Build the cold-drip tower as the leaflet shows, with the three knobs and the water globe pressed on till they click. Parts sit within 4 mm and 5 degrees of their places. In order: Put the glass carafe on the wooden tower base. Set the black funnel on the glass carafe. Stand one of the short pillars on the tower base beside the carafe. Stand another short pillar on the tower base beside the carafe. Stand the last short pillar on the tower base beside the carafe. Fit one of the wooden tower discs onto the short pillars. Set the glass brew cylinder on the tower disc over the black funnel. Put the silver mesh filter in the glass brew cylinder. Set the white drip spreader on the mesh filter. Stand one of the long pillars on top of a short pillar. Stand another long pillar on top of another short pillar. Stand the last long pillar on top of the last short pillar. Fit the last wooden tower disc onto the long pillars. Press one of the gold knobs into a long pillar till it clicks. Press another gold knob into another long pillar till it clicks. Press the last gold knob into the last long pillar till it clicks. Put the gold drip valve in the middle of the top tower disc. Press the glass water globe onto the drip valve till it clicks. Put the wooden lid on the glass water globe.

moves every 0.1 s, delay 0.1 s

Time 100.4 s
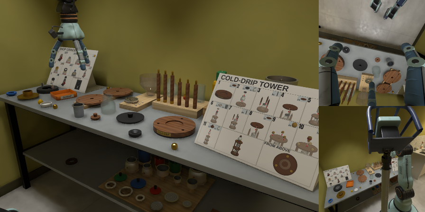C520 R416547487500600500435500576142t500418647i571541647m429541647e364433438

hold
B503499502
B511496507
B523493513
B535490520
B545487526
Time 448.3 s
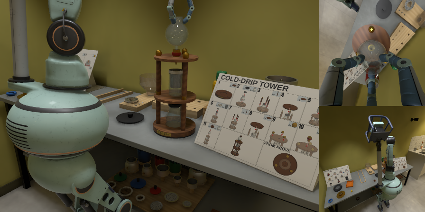C520 R515507505501600502554498584038t500474646i524514646m477513646e431430483

R500504500
R500504500
R500503500
R500503500
R500503500
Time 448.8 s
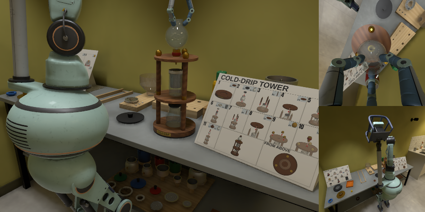C520 R515509505501600502554498584038t500474646i524514646m477513646e432430483

R500503500
R500502500
R500502500
R500499500t501515494i476488488
hold
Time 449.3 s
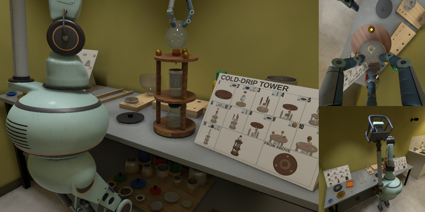C520 R515510505501600502554498584038t500474646i524514646m477513646e432430483

hold
hold
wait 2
R501499499
R501498499
R500498500
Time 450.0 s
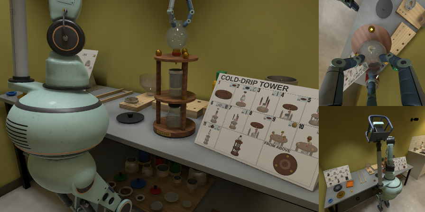C520 R515510505501600502554498584038t500474646i524514646m477513646e432430483

hold
R500498500
hold
R500499500
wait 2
R499500500
R499501500
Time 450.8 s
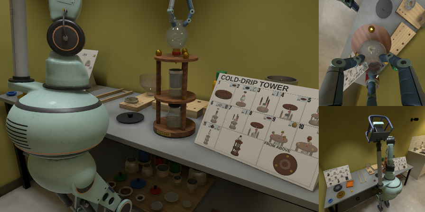C520 R515510505501600502554498584038t500474646i524514646m477513646e432430483

R499501500
R499501500
hold
hold
R500501500
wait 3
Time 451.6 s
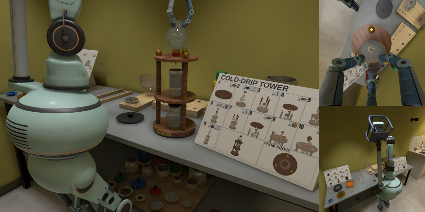C520 R515510505501600502554498584039t500473646i524514646m476513646e431430483

Rt500508497i488493495m512495495
Rt500501500i499500500m501500500
Rt500498500i502501500m498501500
Rt500496500i503502500m497502500
Rt500490500i508505500m491505500
R500500501t500489500i509505500m491506500
Rt500493500i506503500m494504500
hold
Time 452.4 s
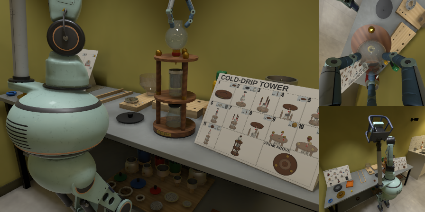C520 R515510505501600502554498584060t500462646i533519646m467518646e432430483

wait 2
R500498500t500500501
R500495500
R500491500
R501488500
R501486500
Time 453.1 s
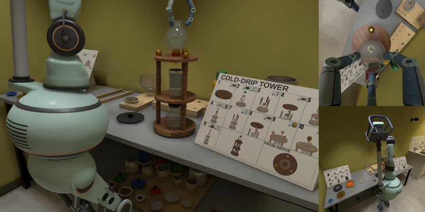C520 R515508505501600502554498584062t500461647i534519646m466519646e431430483

R500484500
R499482500
R499483499
R500485499
R500489500
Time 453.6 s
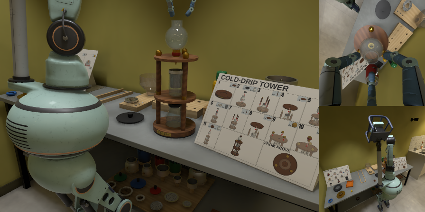C520 R515499505501600502554498584062t500461647i534519646m466519646e430429483

R500493501
hold
hold
hold
B497500500
B486500500
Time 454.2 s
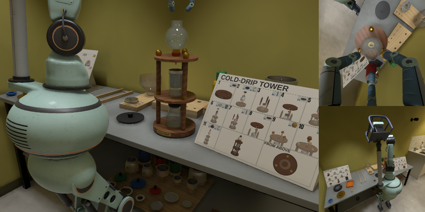C520 R515496505501600502554498584062t500461647i534519646m466519646e430429483

B472500500
B459500500
R497498495501500499500 B449500500
B441500500
B440500500
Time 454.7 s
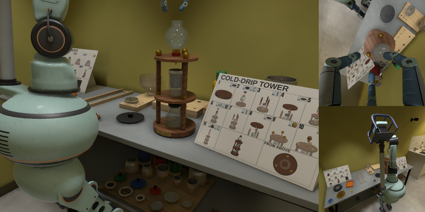C520 R506496491501600502554498584062t500461647i534519646m466519646e421429469

B443500501
B451500501
B460500500
R501501502 B474500500
B488500500
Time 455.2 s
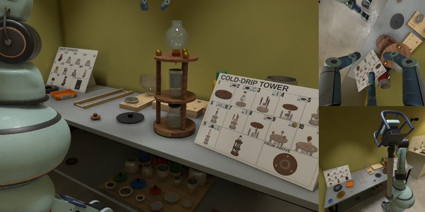C520 R489496465501600502554497584062t500461647i534519646m466519646e404429442

hold
hold
hold
hold
hold
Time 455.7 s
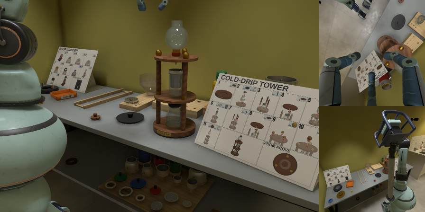C520 R489496465501600502554498584062t500461647i534519646m466519646e404429442

hold
hold
R497503504
R493506508
R489508513500501500500
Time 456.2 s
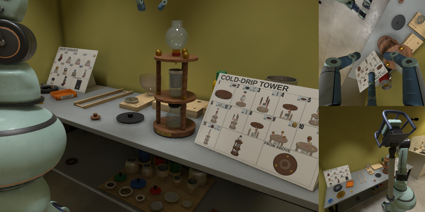C520 R488497465501600502553498584062t500461647i534519646m466519646e403429442

R485511517t500501499
R481515522500502500500t500501500i499500501
R478518527500503500500i500500501
R476520530500503500500t500505499i494497499m506497499
R474521532501503501500t500501500i498499500m502499501
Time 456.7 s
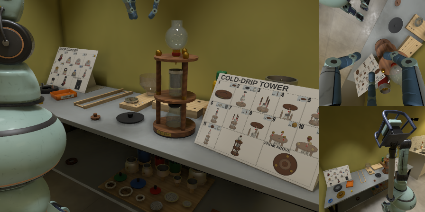C520 R478505477502600501557498582061t500462647i534519647m467519646e398429440

R473522533501503501500t500505499i494496498m505497499
R474522533500503500500t500500501i500499500m500500501
R473523532500504500500i501500500
R473524532501504501500t500500501i500500501m500500501
R473524533501504501500t500500499i500501501m500501500
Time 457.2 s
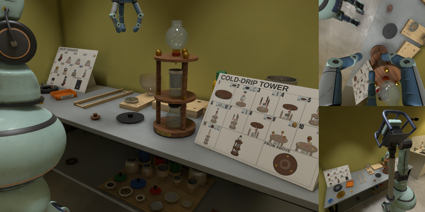C520 R463517495502600500562499578054t500465647i530517646m470517647e399429441

R474523532501504501500t500502499m501499499
R474524532501504501500t500501500i499500500m501500500
R474526530501504501500t500500501m501499500
R474529528501505500500t500504499i493496498m507496498
R474532525501505500500t500501500i499499500m500499500
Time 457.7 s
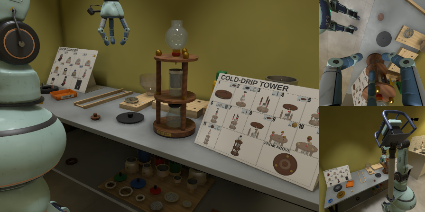C520 R450529510501600500567499574052t500466647i529517647m471517647e403430446

R476534523500504501500t500506498i494496498m506496498
R477535522500504501500t500500501i501500501m499501501
R479538519501505501500t500503499i496497499m504498499
R480539515501505501500t500498501i502501501m498501501
R480539513501504500500t500504499i496498499m504498499
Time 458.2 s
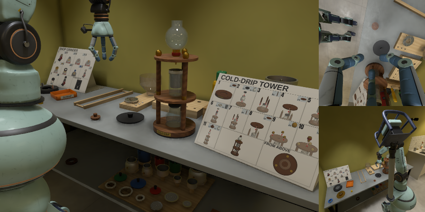C520 R437548522501600500574499568043t500470646i525514646m475514646e407434459

R480539512501504500500t500499501i501501501m499501501
R480541511500504501500t500503499i495497499m504498499
R483541510500504501500t500499501i501501501m498501501
R485541509501503500500t500503499i496498499m503498499
R486542508501503500500t500499501i501501501m499501501
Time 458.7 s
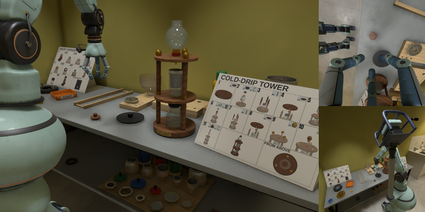C520 R426570529500600499579500562038t500472646i522513646m477513646e410441475

R489540506501503500500t500500501i502501501
R492536505501503501500
R494532504
R495529503500502500500t500501500i500500499
R496525502i500500499
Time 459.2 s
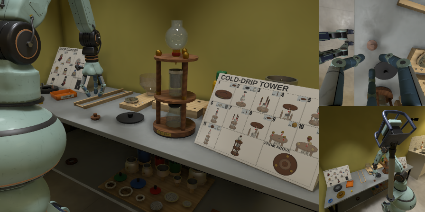C520 R421591532500600500582500558040t500472647i524514647m476514646e412452490

R498521502i499500500
R499518501501501500500
R499516500
R499513499
R499510500500500500500
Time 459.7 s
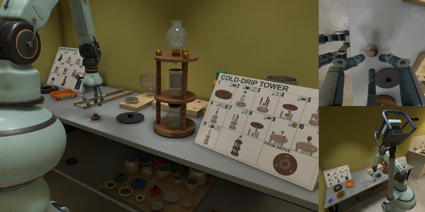C520 R419603533500600500583500556039t500472647i523514647m476514646e413461499

R500508500
R501507499
R501505499
R500504499500501500500
R500503500
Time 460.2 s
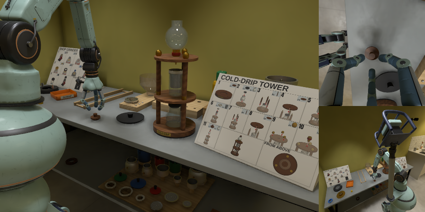C520 R419607533500600500583500556039t500472647i523514647m476514646e414463501

hold
hold
hold
R500501500m501499500
R500502500
R500504500t500501500i499499500
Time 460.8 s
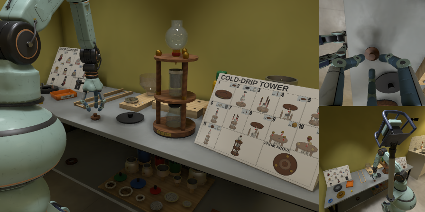C520 R419608533500600500584500555039t500472647i523514647m477514646e414464501

R500505500
R500506500
R499506500t500503499i497498499m503498499
R499506500t500501500i499499500m501499500
R500506500t500501500
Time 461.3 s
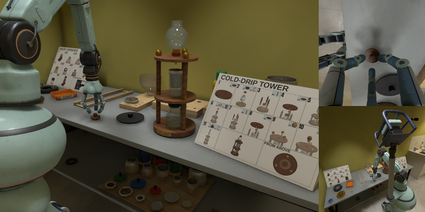C520 R419611533500600500584500555034t500475647i521512646m478513646e414466503

R500506501
R500505501t500501500
R499505500
R499506500
R500505500i499500500m501500500
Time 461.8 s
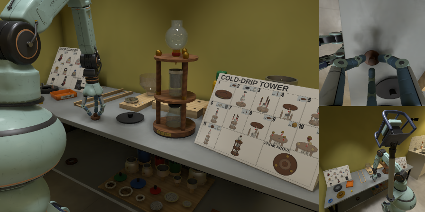C520 R419614533500600500584500555034t500476647i522512647m478512646e415469505

R500504500
R499504500
hold
R500501500
hold
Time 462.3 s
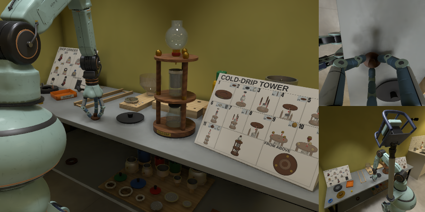C520 R419616533500600500584500555033t500476647i521512646m479512646e415471506

hold
Rt500502500i498499500m502499500
R501500500t500503499i496498499m503498499
Rt500505500i496498500m503498500
Rt500507500i495497500m505497500
Rt500504498i495497498m505497498
Rt500504500i497498500m503498500
Rt500504501i497498501m503498501
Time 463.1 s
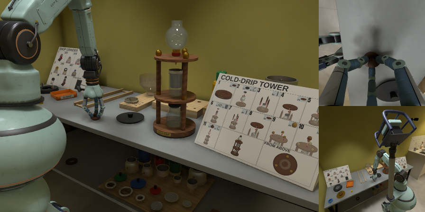C520 R419616533500600500584500555018t500483645i514509645m485509645e415471506

Rt500502501
Rt500498500i496497500m501499500
Rt500504498i495497497m505497497
Rt500509496i491495494m510495494
Rt500513494i488494492m513493492
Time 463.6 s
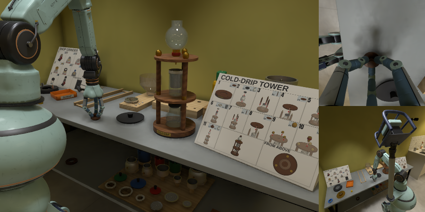C520 R419616533500600500584500555016t500483647i512507647m486508647e415471506

hold
Rt500510495m511492493
hold
Ri489493494
hold
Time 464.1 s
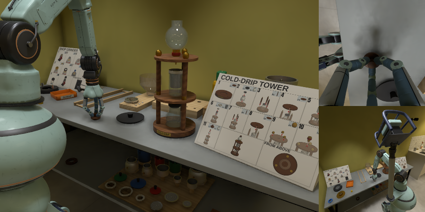C520 R419616533500600500584500555013t500486646i512507646m487508646e415471506

R500495500
R500488500
R500481499
R500476499
R501469500
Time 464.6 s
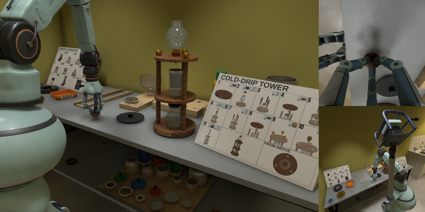C520 R419609533500600500584500555013t500486646i512507646m487508646e414465502

R501464501
R503460500
R506456499
R509455498m511491494
R511456496
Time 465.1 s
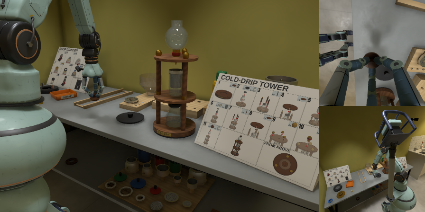C520 R422586532500600501584500555013t500486646i512507646m487508646e412449487

R514459494
R517459493
R519461492
R520462492
R522462492
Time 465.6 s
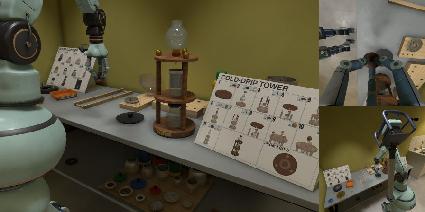C520 R430566529500600501584500555013t500486646i512507646m487508646e411441474

R521462492
R521461493
R521460493
R523461493
R525463493
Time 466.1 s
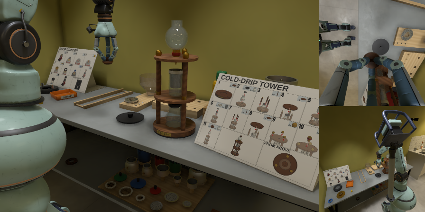C520 R443542524500600501584500555013t500486646i512507646m487508646e409434458

R526463493
R527464492
R528465492i490494494m511490493
R528467492
R529467493
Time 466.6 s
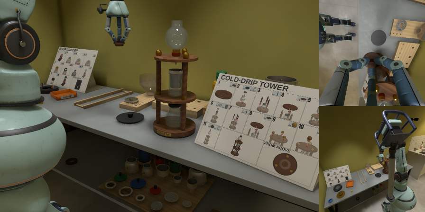C520 R458523520500600501584500555013t500486646i511507645m486507646e409432453

R530467493
R530467492
R530468492
R531468493
R530470493
